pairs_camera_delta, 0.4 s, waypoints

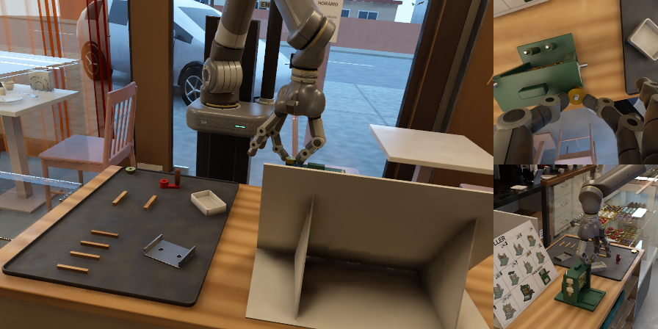R 112 -26 856, -9 91 40, -91 -24 35, 18, tips 0 -21 175, 30 95 177, 0 20 177, -30 95 176. Base. Camera 464, 9 -92 -39

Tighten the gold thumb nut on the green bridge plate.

position x=+1 y=+0 z=+0 rotation rx=-0.1 ry=+0.0 rz=+0.0 grip=-17 thumb thumb_x=+0 thumb_y=+27 thumb_z=-13 index index_x=+0 index_y=+0 index_z=+0 middle middle_x=+0 middle_y=-42 middle_z=-24 ring ring_x=+0 ring_y=+0 ring_z=+0 | base forward=+0 left=+0 turn_left=+0.0
